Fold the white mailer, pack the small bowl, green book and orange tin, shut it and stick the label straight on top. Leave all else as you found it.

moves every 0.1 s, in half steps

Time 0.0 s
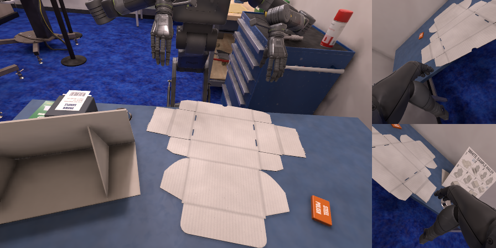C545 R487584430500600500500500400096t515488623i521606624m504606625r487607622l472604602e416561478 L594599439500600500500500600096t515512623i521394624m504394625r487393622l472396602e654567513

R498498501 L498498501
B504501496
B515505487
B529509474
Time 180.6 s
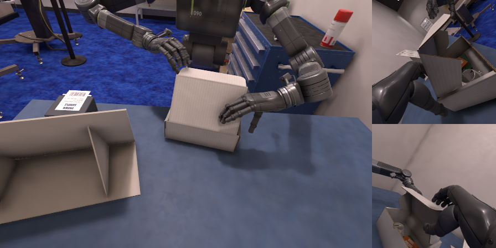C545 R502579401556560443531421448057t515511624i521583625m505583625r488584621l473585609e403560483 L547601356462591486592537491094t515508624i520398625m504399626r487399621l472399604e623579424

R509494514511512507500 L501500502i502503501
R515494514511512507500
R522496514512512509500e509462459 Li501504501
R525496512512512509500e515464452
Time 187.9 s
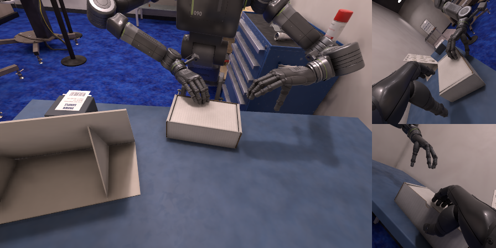C545 R523611396541575448531435431056t515511624i521583625m504580625r487583621l473586609e426553448 L566587368462591486593537491091t515508624i521404627m504399626r487399621l472399604e641572434

R500490500m500503501
R498478505
R489442517
R479410526e471432514
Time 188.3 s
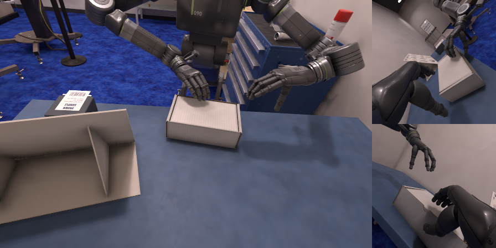C545 R522607397541575448531435431057t515511624i521583625m504583626r487583621l473586609e424549448 L566587368462591486593537491091t515508624i521404627m504399626r487399621l472399604e641572434

R474398535e466420523
R475414536e469434528
R484450522e481464519
Re496488506
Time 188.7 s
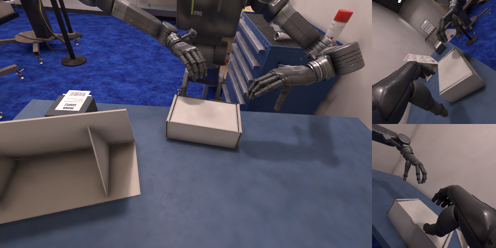C545 R517588403541575447531435431057t515511624i521583625m504583626r487583621l473586609e418536453 L566586368462591486593537491091t515508624i521404627m504399626r487399621l472399604e641572434

hold
hold
R499498503
hold
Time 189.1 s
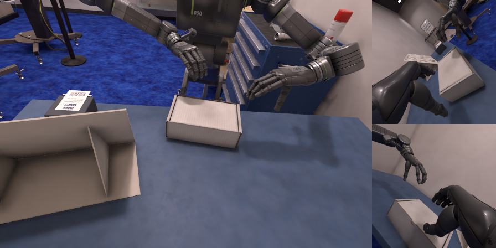C545 R518588403541575448531435431057t515511624i521583625m504583626r487583621l473586609e418536453 L566587368462591486593537491091t515508624i521404627m504399626r487399621l472399604e641572434

L498494505
hold
hold
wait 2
Rt500496501i499504501m500493498r500498500
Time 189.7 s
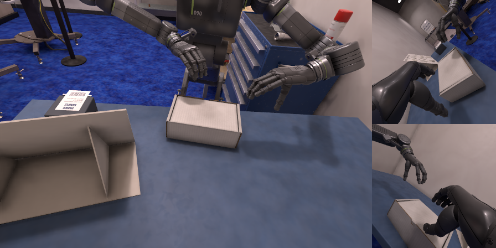C545 R518588403541575448531435431057t515511624i521583625m504583626r487583621l473586609e418536453 L566586368462591486593537491091t515508624i521404627m504399626r487399621l472399604e642572434

Rt499489501i497512501m501474484r501480493l501489501
Rt500484500i496518499m502464466r502463476l504466492
Rt500484498i495516497m502474460r503463453l506455468
Rt500488497m502488468r500480455l504470456
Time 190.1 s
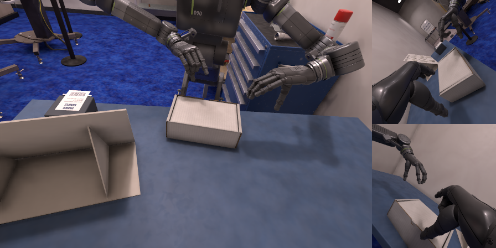C545 R518588403541575448531435431067t515492624i516603624m506545586r489541583l478542587e418536453 L566586368462591486593537491091t515508624i521403627m504399626r487399621l472399604e642572434

Ri499504499m501497484r501495477l501490467
Rt500497499m500498493l500500483
Rm500500497r501500498
Rr500501496l501500496
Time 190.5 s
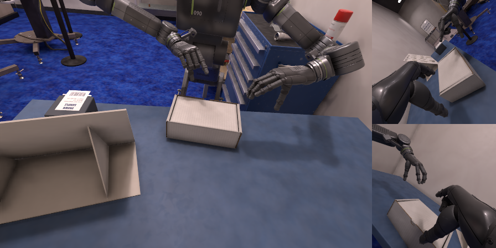C545 R518588403541575448531435431072t515488623i516606624m506544574r490540569l478539561e418536453 L566586368462591486593537491091t515508624i521403627m504399626r487399621l472399604e642572434

R480500503505506490500t500511502i499496502
R443506507517516471500t500517502i499490502r500500498
R413512511528524454500t500516501i500489501
R401514513532526446500t500512500i500487500
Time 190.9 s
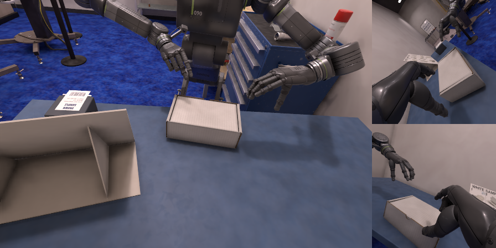C545 R505590405552571452507441419049t515505625i515594626m506544574r490540566l479539560e410541464 L566586368462591486593537491091t515508624i521403627m504399626r487399621l472399604e642572434

R401514513532528446500t500511500i500489500
R404514510533528448500t500513500i500488500
R404514510533528448500t500506500i500488500
R405516512533528448500t500503500i500490500
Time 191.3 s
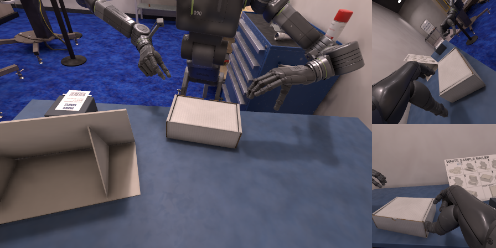C545 R485593407568559456471467410030t515516625i515578625m506544574r490540566l479539560e399546487 L566586369462591486593537491091t515508624i521403627m504399626r487399621l472399604e642572434

R405516512531528449500t500502500i500495500 L501498502
R405516512531528449500i500498500
R407516511533526448500t500499500i500499500
R407516511533526448500t501505499i501493499m500500499r500500499l500500499
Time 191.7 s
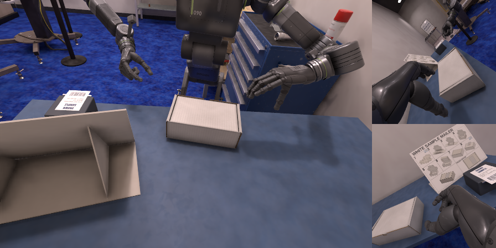C545 R466596409578541453447504415027t515517625i515574625m506544574r490540566l479539560e396546506 L566586369462591486593537491091t515508624i521403627m504399626r487399621l472399604e642572434

R407516513533528448500t500502500i500499500m500500501r500500501l500500499
R405516514533528448500m500500501r500500501l500501500
R415514513530526453500l500500501
R429510510525522462500
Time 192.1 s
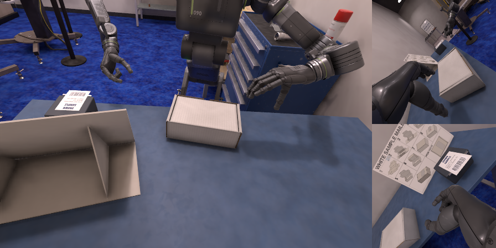C545 R449598412580526446440539430024t515519625i515574625m506544575r490540567l479539560e396543518 L566586369462591486593537491091t515508624i521403627m504399626r487399621l472399604e642572434

R445508506519516468500r500500499
R449510507517516471500
R454510508517514475500e501486510 Le502500499
R460506506516512478500e498486505
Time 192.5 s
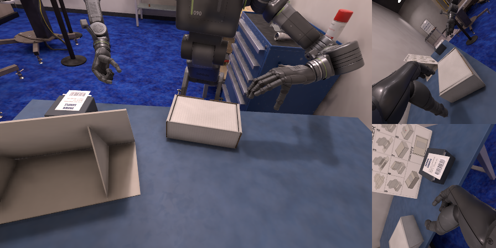C545 R437600413578515439444561444024t515519625i515574625m506544575r490540566l479539560e396542522 L566586369462591486593537491091t515508624i521403627m504399626r487399621l472399604e642571434

R455504505515512476500e498488507
R456506507516512478500
R456510509519514474500
R438510509525520464500
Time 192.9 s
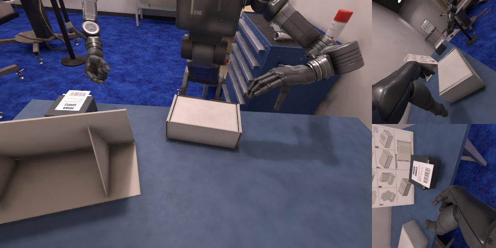C545 R427601414574508433453578458024t515519625i515574625m506544575r490540566l479539560e396540524 L566586369462591486593537491091t515508624i521403627m504399626r487399621l472399604e642571435

R419514511530526453500
R412516514532528451500
R413514511533526448500
R414512509533526448500
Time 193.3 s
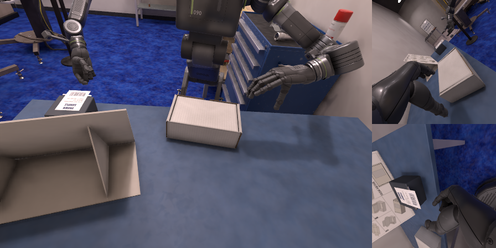C545 R408605417560501420481597486024t515519625i515574625m506544575r490540566l479539560e396540526 L566586369462591486593537491091t515508624i521403627m504399626r487399621l472399604e642571435

R430514495530524453500e496502472
R470520456519518470500e492512441 Le499504498
R501522430509510484500e495516430
R513516447e497512450
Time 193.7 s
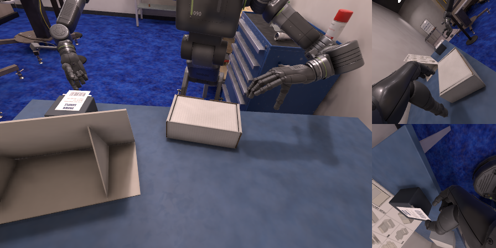C545 R401608409552500414499600499024t515519625i515574625m506544575r490540566l479539560e395542515 L566586369462591485593537491091t515508624i521403627m504399626r487399621l472399604e642572434

R507506478e500508481
hold
R499496504500500500500
hold
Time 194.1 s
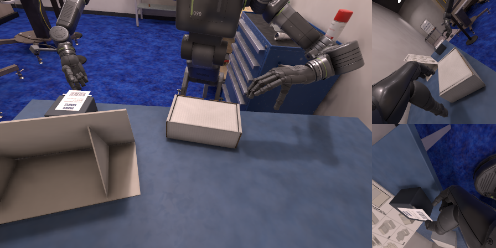C545 R401609407551500414500600500024t515519625i515574625m506544575r490540566l479539560e395543513 L566586369462592486593537491092t515508624i521403627m504399626r487399621l472399604e642572434

R500498500
R504498494t500505500i500496500
R512498485t500506500i500495500
R521498474i500495500
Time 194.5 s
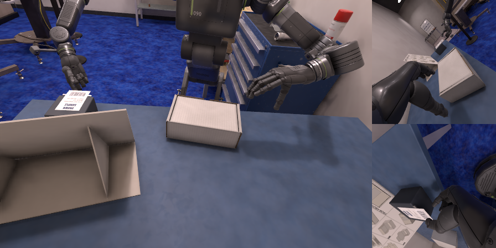C545 R402609405551500414500600500019t515523625i515571626m506544575r490540566l479539560e395543512 L566586369462592486593537491092t515508624i521403627m504399626r487399621l472399604e642572434

R525498464t500505500i500495500e502512474
R525498462t500505500i500495500e502516474
R517498471t500505500i500494500e502512480
R512498481t500505500i500494500e501508485
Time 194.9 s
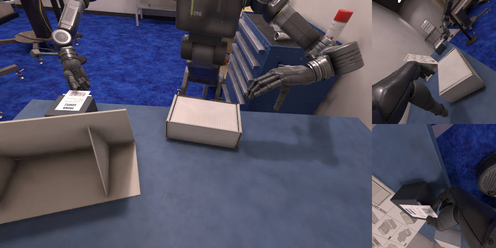C545 R407609397551500414500600500009t515530625i515564626m506544575r490540566l479539560e395545507 L566586369462592486593537491092t515508624i521403627m504399626r487399621l472399604e642572434

Rt500505500i500494500e501504496
Rt500505500i501494500
Rt500505500i501494500
Rt500505500i501494500
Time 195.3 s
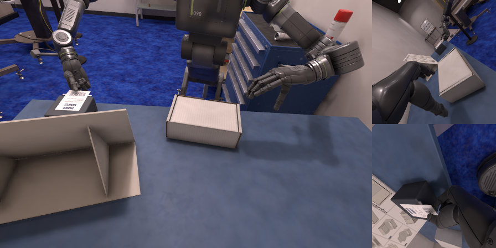C545 R407609397551500414500600500000t515536625i516556626m506544575r490540566l479539560e395546506 L566586369462592486593537491092t515508624i521402627m504399626r487399621l472399604e642572434

Rt500505500i501494500
Rt500505500
hold
Rt500505498i500494498m500500498r500500499l500500499
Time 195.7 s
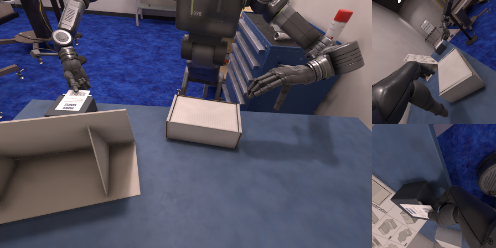C545 R407609397551500414500600500000t515540625i517553626m506544575r490540566l479539560e395546506 L566586369462592486593537491092t515508624i521402627m504399626r487399621l472399604e642572434

Rt500505497i501492497m500500497r500500497l501500497
Rt500506498i501491497m500500497
Rt500507498i501493498m500500497r500500497l501500497
Rm500500497r500500497
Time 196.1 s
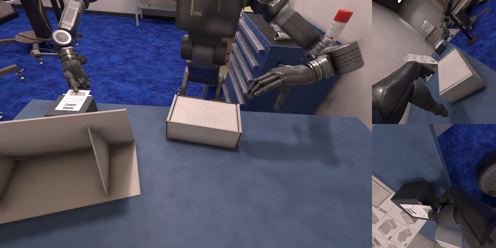C545 R407609397551500414500600500000t515540625i517551626m506544570r490540562l479539556e395546506 L566586369462592486593537491092t515508624i521402627m504399626r487399621l472399604e642572434

Rm500500497l500500498
hold
Rt501505499i501496499
Rt500501500i500499500m500500501l500500501
Rt500499500i500501500r500500501
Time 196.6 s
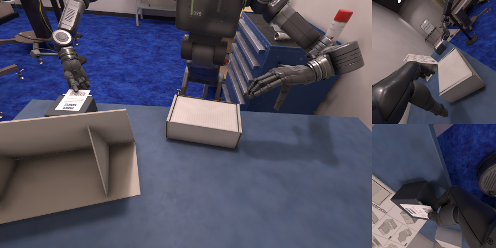C545 R407609397551500414500600500000t515539625i517551626m506544569r490540561l479539555e395546506 L566586369462592486593537491092t515508624i521402627m504399626r487399621l472399604e642572434

Ri500502500
Rt500498499i500503500
Rt500498499i499505500
Rt500494499i498515501m500500502r500500501l501500501
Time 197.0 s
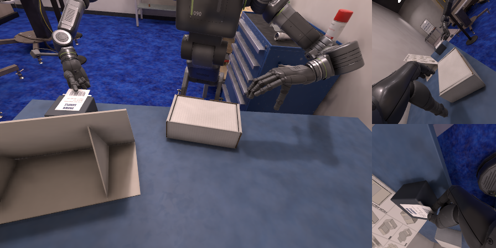C545 R407609397551500414500600500000t515536624i517551625m506544569r490540562l479539556e395546506 L566586369462592486593537491092t515508624i521402627m504399626r487399621l472399604e642572434

Rt500491500i497520500m500500503r500500502l500500502
Rt500494500i498518497m500500504l500500502
Rt500498500i498517498m500500502r500500502l500500502
R499500503500496500500i500502500m500500502r500500502
